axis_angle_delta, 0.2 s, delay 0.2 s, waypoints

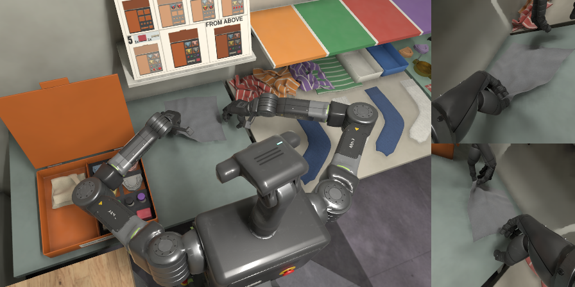R 517 -169 865, 4 3 -100, 82 57 5, 40, tips 15 19 124, 21 74 125, 4 75 125, -13 75 122, -28 77 109. L 560 67 848, 4 -2 -100, -85 53 -4, 1, tips 16 -39 123, 21 -55 125, 4 -56 125, -12 -51 122, -28 -52 109. Base. Camera -114 215 1901, 46 -23 -86, -34 -94 7

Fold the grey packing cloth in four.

right position: -1.0 3.6 -2.0; rotation: -0.81 0.41 -0.43 0.3; gripper: 4.1; thumb: 0.0 0.0 0.0; index: 0.0 0.0 0.0; middle: 0.0 0.0 0.0; ring: 0.0 0.0 0.0; little: 0.0 0.0 0.0
left position: 0.0 0.0 0.0; rotation: 0.44 0.15 0.89 0.5; gripper: 0.0; thumb: 0.0 -0.6 -0.2; index: -0.1 0.5 -0.1; middle: 0.0 0.2 -0.1; ring: 0.0 -0.1 0.0; little: 0.0 -0.1 0.0
base: -0.1 0.0 0.0
